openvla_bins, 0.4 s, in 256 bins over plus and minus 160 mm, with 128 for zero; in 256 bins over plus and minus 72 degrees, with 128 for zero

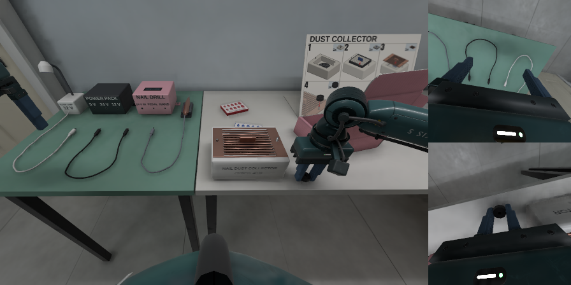R 244 89 460, 0 74 67, -100 0 0, 26. L -433 -41 370, 0 74 67, -100 0 0, 110. Base. Head 0 42. Camera 392, 0 -74 -67

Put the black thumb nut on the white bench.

128 130 130 128 128 128 38 128 128 128 128 128 128 255 128 128 128 128 128
